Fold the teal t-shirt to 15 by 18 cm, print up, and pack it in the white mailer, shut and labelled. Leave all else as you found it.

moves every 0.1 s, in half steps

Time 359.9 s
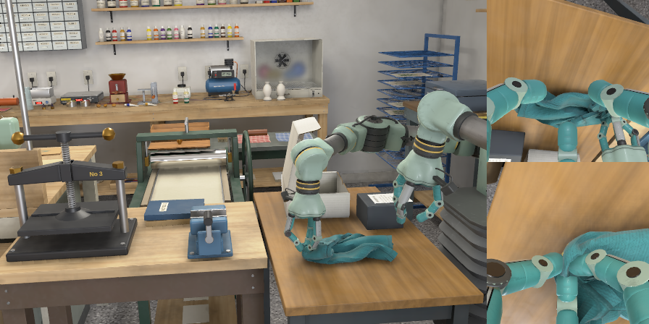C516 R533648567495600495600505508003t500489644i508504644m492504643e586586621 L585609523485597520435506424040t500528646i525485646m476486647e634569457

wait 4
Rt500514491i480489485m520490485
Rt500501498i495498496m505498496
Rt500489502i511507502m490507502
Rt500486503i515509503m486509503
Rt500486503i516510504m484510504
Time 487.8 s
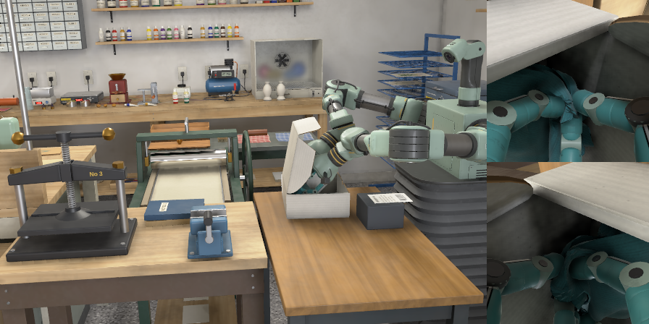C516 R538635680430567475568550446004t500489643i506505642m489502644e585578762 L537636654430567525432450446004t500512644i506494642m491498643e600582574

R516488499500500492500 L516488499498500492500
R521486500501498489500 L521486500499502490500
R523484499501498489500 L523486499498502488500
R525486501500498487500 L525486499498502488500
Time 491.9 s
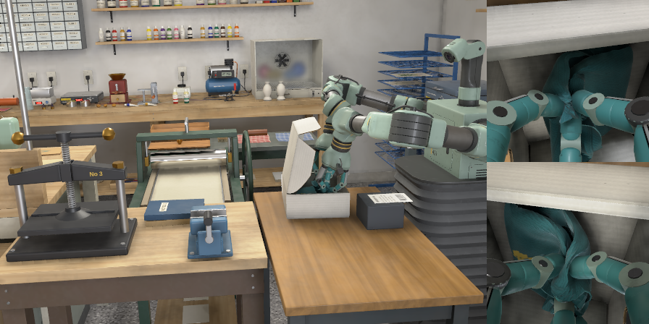C516 R560636680478595477587509452004t500489643i506505642m489502644e586573762 L560637654478595523412491453004t500512644i506494643m491498643e601573576

R517484501 L515484500
R517484501499500498500 L516484499499500496500
R513486502 L514484498
R511486501t500517490m526489481 L510486499501500496500m524510483
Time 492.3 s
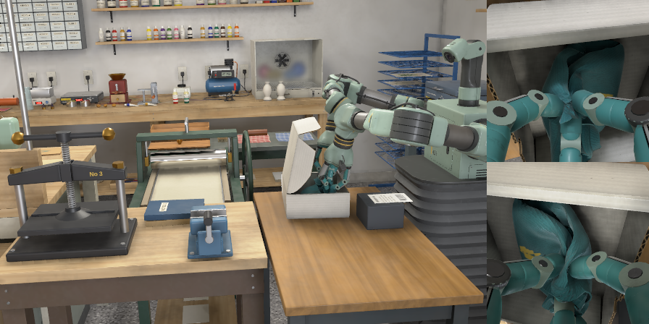C516 R562634680479595477587508452004t500489643i506505642m489502644e586572763 L562635654480595523412492453004t500512644i506494643m491498643e601571576

R507488502499500498500t500509494i488491490m518494488 L508490498t500489493i487510490m515506490
Rt500494500i505501500m500504498 L506492498t500505500i505500500m498496500
R503494503499500498500t500483503i517508504m487512502 L503492497t500516502i517493503m486488503
R503494503499500498500t500482504i519510505m485513503 L503494497501502498500t500517503i519491504m483487504
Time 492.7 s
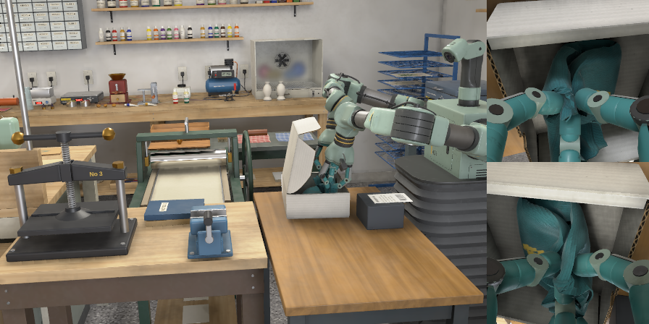C516 R563633680480595476588506452015t500482644i512507643m487506643e587571763 L563634653481595523412494452015t500518645i512492644m488494643e602571575

R503494503t500487503i516508504m486510503 L501494498i516492503m485490503
R503494503499500498500t500496501i507504501m494504501 L503496497t500504501i507496501m494496501
R503494503499500498500i501501500 L503494497i501499500
R503494503 L503494495
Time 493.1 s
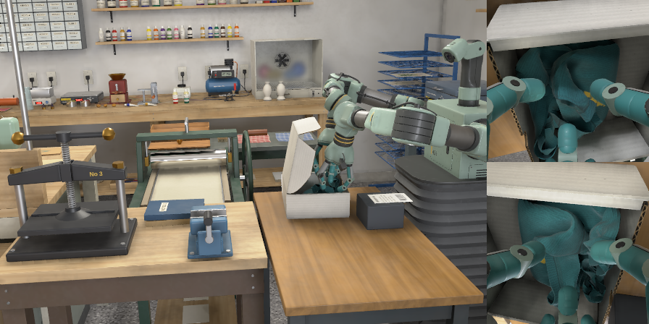C516 R563632681481595476588505452043t500470647i526515647m474515646e587571764 L563633653482596524412495453044t500530647i526485647m474485646e602571575

R504494505 L503494495
R506494505 L503494497
R506492505 L505492496
R507490502 L506488498
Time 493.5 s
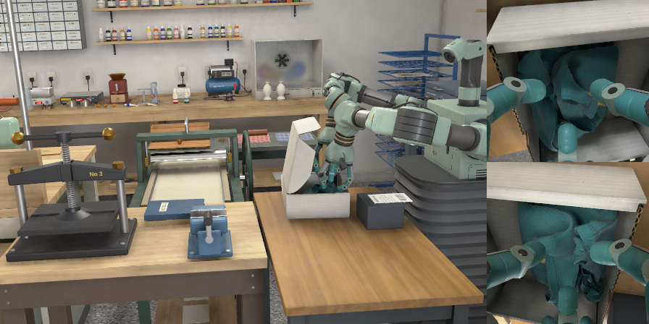C516 R564632682481595476588505452043t500471647i525515647m475515646e587571765 L563633652482595524412495453043t500530647i525485646m474485646e603571574

R507486502 L507486496
R509484503 L509484495
R510482505 L511482495
R512478507 L513478494500498500500
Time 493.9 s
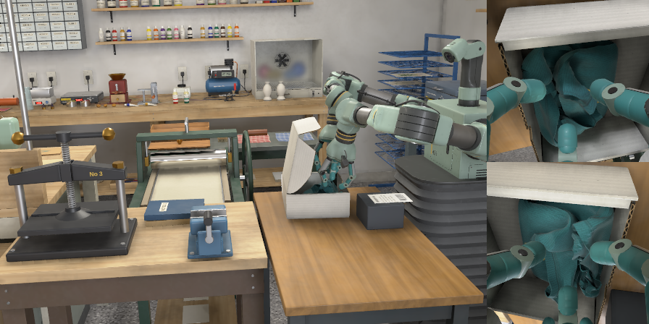C516 R565630682481595476588505452043t500471647i525515647m475515646e588570766 L565631651482595524412495453043t500530647i525485646m474485646e604569573

R515472508502502499500 L515472493
R517468509502504499500 L518468490499496498500
R520464511502506499500 L519466488498496499500
R522464512502506499500 L521464487498494499500
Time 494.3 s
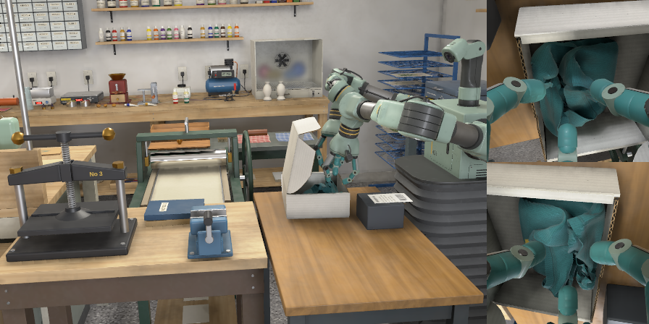C516 R567625684481596477587505450043t500471647i525515647m475515646e590567767 L567626650482596523413496451043t500530647i525485646m474485646e606567572

R522462512502506499500 L521462487498494501500
R522464512502506499500 L522464489498494501500
R517466509502506501500 L518466490498494501500
R517472507 L516470491498496501500
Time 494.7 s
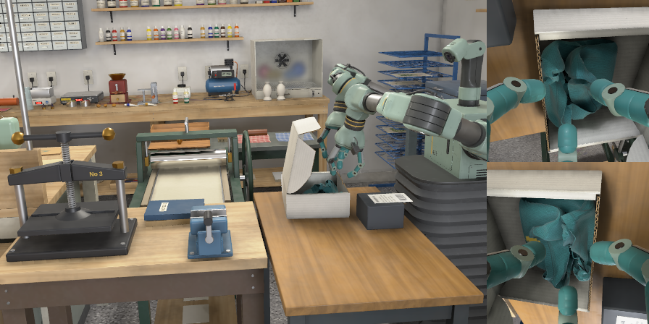C516 R570619686480596479585506447043t500471647i525515647m475515646e592563768 L570620648481596521414495449043t500530647i525485646m474485646e609563571

R512478507e511482501 L512478492498496501500
R510484505500502500500 L509484495
hold
R504494501
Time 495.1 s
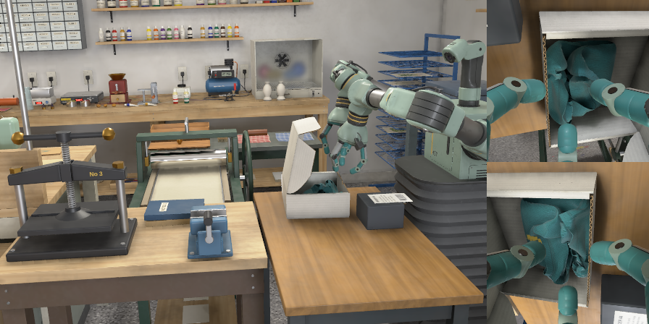C516 R572616687480596480584506446043t500471647i525515647m475515646e594560768 L572617647481596520415494447043t500530647i525485646m474485646e610561570

hold
hold
L499502502498500501500t500497499i497502499m503502499
L494508508496500501500t500489496i487508495m513508495
L484520515492500502500t500497499i497502499m503502499
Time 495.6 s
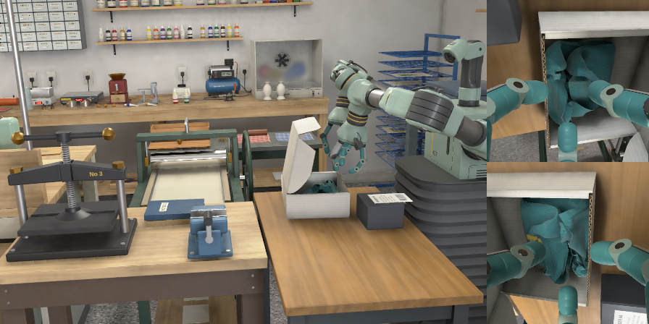C516 R572616687480596480584506446043t500471647i525515647m475515646e594560768 L571618647481596519415494447034t500525645i521488645m479487645e610561571

L475528522489500503500t500490496i488507495m512507495
L471536528487500504500t500503502i505497503m496497503
L467538529485500505500m495497503
L467540529485500507500
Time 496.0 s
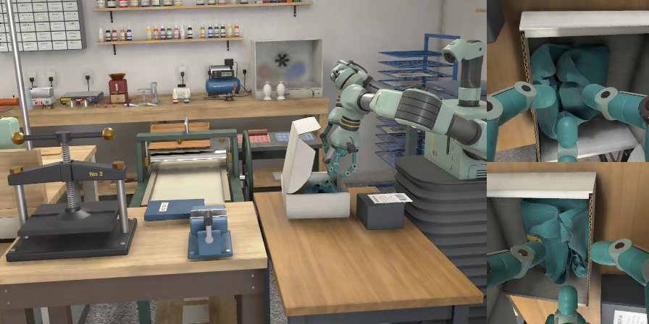C516 R572616687480596480584506446043t500471647i525515647m475515646e594560768 L566624651479597512415488448030t500524646i520489646m481489646e604561579

L468536526487500506500
L477528522489502505500
L484518515t500501500
L492510509
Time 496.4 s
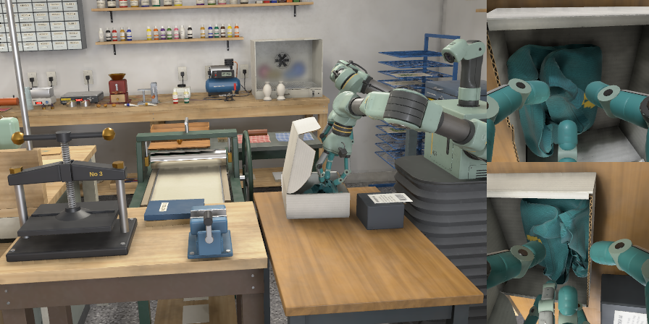C516 R572616687480596480584506446043t500471647i525515647m475515646e594560768 L561629655477597505415482450035t500526646i522487647m478487646e600562586

L499502502498500501500
hold
hold
hold
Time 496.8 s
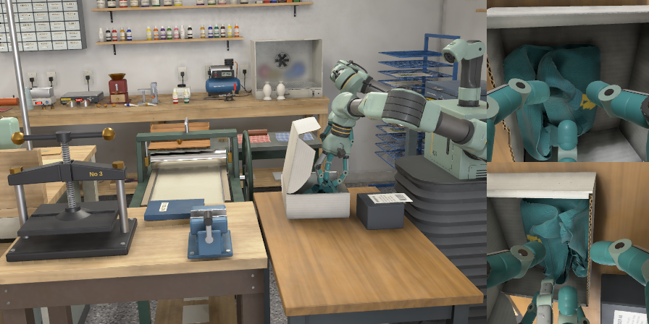C516 R572616687480596480584506446043t500471647i525515647m475515646e594560768 L560630655476597505415482450036t500526646i522487647m478487647e599562587

L502504499
L500512500500504500500
L498526499499508498500
L496534499499510496500
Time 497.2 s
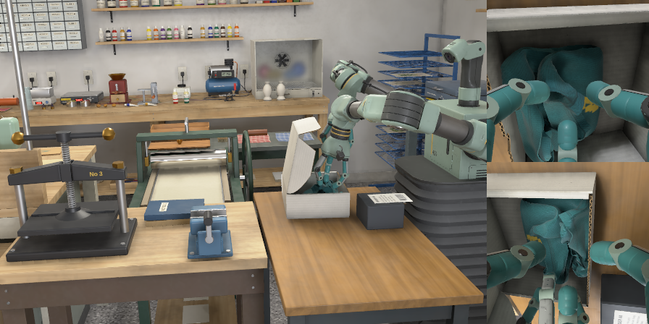C516 R572616687480596480584506446043t500471647i525515647m475515646e594560768 L560633655477597505414482452036t500526646i522487647m478487647e599563587

L495538497499510496500
L496538499497512497500e488520508
L498532499497510497500
L498524501499508496500
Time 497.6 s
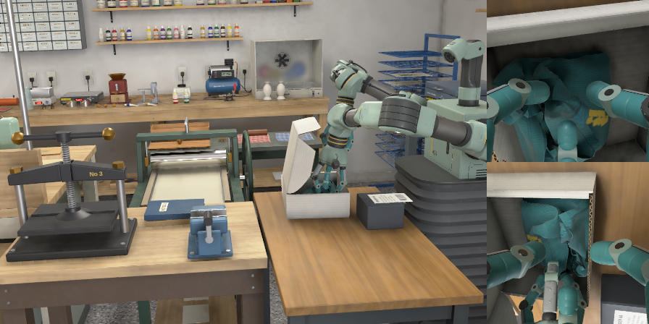C516 R572616687480596480584506446043t500471647i525515647m475515646e594560768 L559639655480598505411484458036t500526646i522487647m478487647e597567588

L499514498
hold
hold
hold
hold
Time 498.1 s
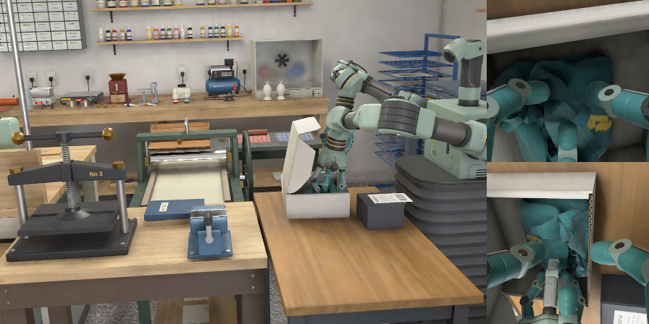C516 R572616687480596480584506446043t500471647i525515647m475515646e594560768 L559641655481598505410485459036t500526646i522487647m478487647e596568588

L502502501
L502506499t500497500i498501500m502501500
L502512499t500494498i492505497m507505497
L504512499t500497500i497502500m502502500
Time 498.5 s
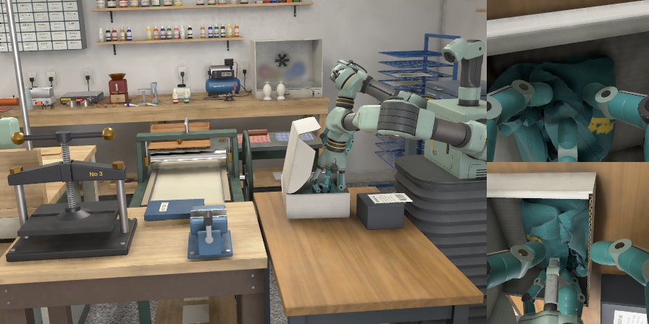C516 R572616687480596480584506446043t500471647i525515647m475515646e594560768 L559642655481598505410485459027t500522645i518489645m482489645e596569588

L504510499t500497499i496503498m504503498
L504508499t500489496i486508493m514508493
L504504499t500479490i475514484m525514484
L506500500t500479489i475514483m525514483
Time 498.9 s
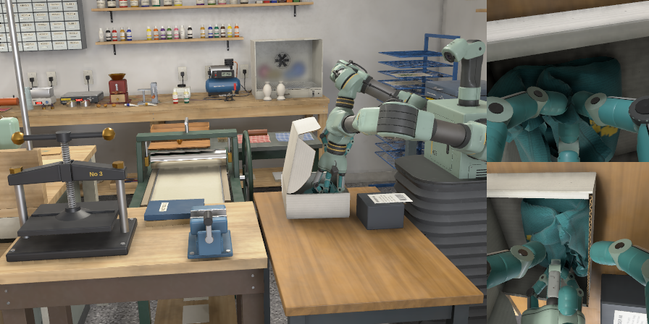C516 R572616687480596480584506446043t500471647i525515647m475515646e594560768 L559644655481598505410485459004t500511642i509496641m492496640e596570588

Lt500485492m520510487
Li480510487
L504496499t500485492m520510487
Li479511486
Lt500484491i479511485m521511485
Lt500483490i478511484
hold
hold
Lm522511484
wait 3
L504492499
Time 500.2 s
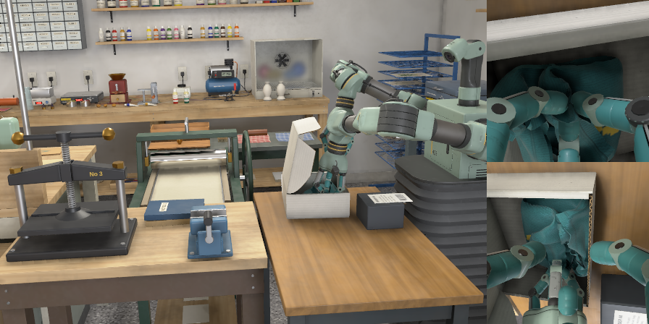C516 R572616687480596480584506446043t500471647i525515647m475515646e594560768 L559644655481598505410485459003t500511643i508496642m492497642e596570588

L506486498502502501500
L508476500505504503500
L510472499507506502500
L512470498507506502500
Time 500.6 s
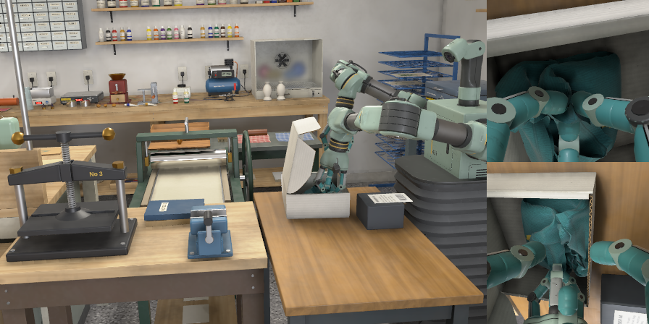C516 R572616687480596480584506446043t500471647i525515647m475515646e594560768 L560641655480598508410485460003t500511643i508496642m492497642e597569586

L513470496509506502500i478512484
L516472497509506502500
L520474498511506503500
L524478497513508502500
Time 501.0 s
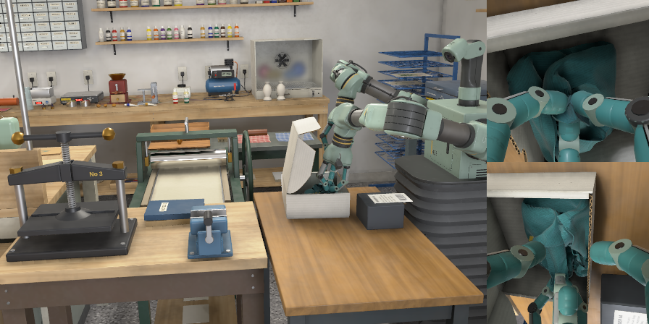C516 R572616687480596480584506446043t500471647i525515647m475515646e594560768 L562636655479597514408486463003t500511643i508496642m492497642e599568582

L528480496516508504500
L528482496516508504500
L526484496516508504500
L522486497513508502500
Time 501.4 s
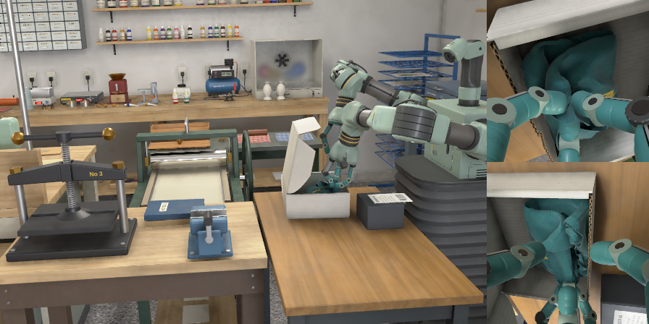C516 R572616687480596480584506446043t500471647i525515647m475515646e594560768 L567633654478595523407487466003t500511643i508496642m492497642e603570575

L516490499509506502500
hold
L506496500
hold
hold
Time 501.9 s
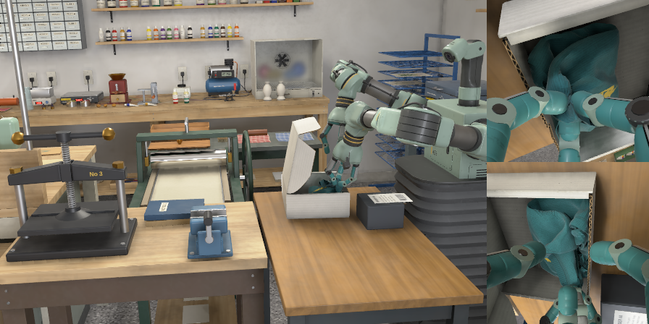C516 R572616687480596480584506446043t500471647i525515647m475515646e594560768 L569632654478594528406487468003t500511643i508496642m492497642e604571572

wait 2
R499500496502498501500t500503499i497498499m503498499 L502494499503502503500
R496504493502496501500t500510497i488493496m512493496 L504492499504504505500
R492512486505492503500t500503499i496497499m504498499 L506490498507506508500
R490518480505488503500t500510497i488493495m511493496 L508488498507508510500
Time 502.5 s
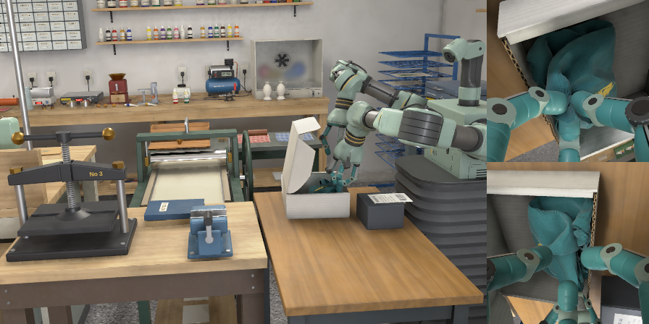C516 R571617686480596481585508449028t500477645i518510644m482511644e593560767 L569631654476592530406485470003t500511643i508496642m492497642e605571570

R484522474507486504500t500496502i505503502m495503502 L510488497508508512500
R481524470507484504500 L511488497508510514500
R480526468510482505500m493504503 L513490496508510514500
R480528468510482505500 L513490496508510514500
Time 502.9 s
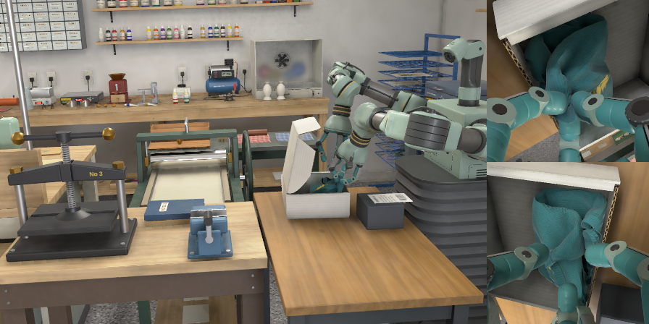C516 R567622681479596484590512458036t500474647i522513646m478513646e590561761 L570630654470588536406479474003t500511643i508496642m491497642e608573566

R481526470510482505500 L512492498508508512500
R484524474507484504500 L510494499507506508500
R488518481505488503500 L506496500504504505500
R492510488503492503500 Lt500482490
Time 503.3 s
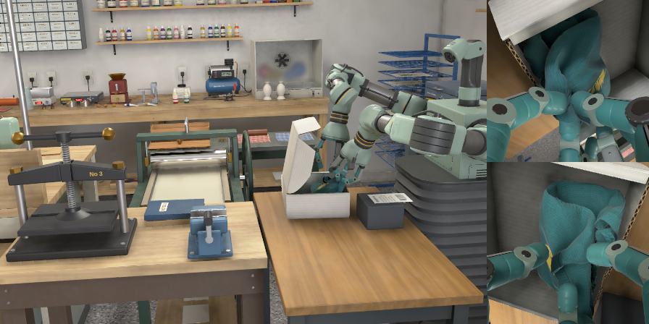C516 R564626676479597486593516467037t500473647i523513646m477513646e587562754 L572629654467585540406475477003t500511643i508496642m491497642e610575563

R496504495
Lm523511483
Lt500482489i478512483
Lm523512483
Li477513483
R502498499t500501500
R502502499499500498500t500505498i495497498m505497498
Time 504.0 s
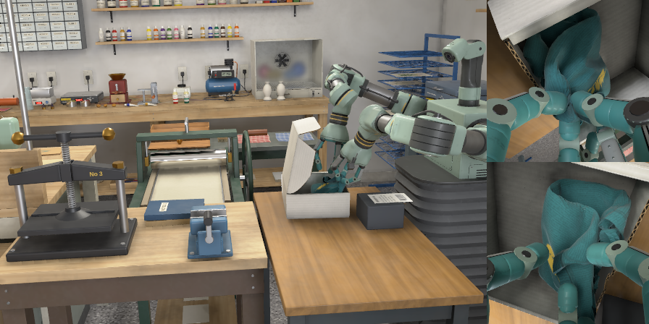C516 R564627675478597486593517468036t500474647i523513646m477513646e586562753 L572629654467585540406475477003t500511644i508496642m491497643e610575563

R501508498t500502500i499499500m501499500
R501518496500500494500t500505498i494497498m506496498 Lm524512482
R498526494500500494500t500498501i502501501m499501501
R498530494500500492500t500498501i502501501
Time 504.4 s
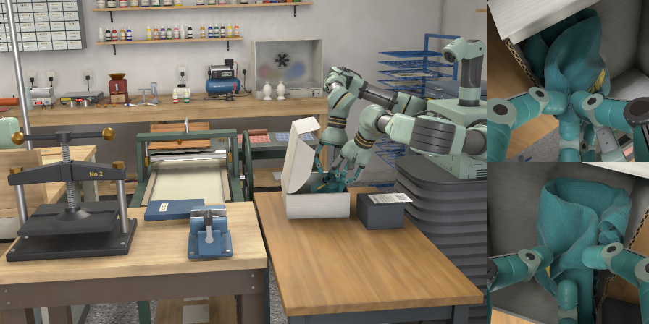C516 R563631675481597486594514468030t500476646i520512646m480511646e585564752 L572629654467585540406475477003t500511644i508496643m491497643e610575563

R498530494500498492500
R499524496
R499518496499500496500
R499510498499500498500
